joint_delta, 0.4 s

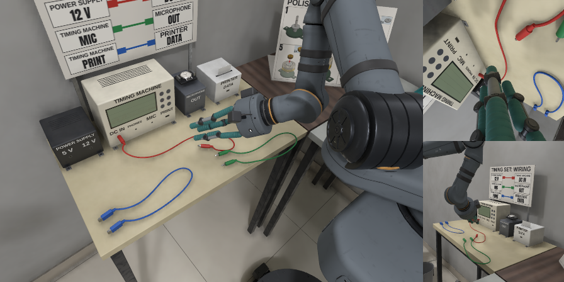R joints -30 64 62 143 -38 -77 85, 552 117 90, 64 52 -57, -44 -37 -82, 24. Torso joints 845. Camera 138 429 633, 50 -44 -75, -59 -80 7

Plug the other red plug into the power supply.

R605482508436284604498500 T493
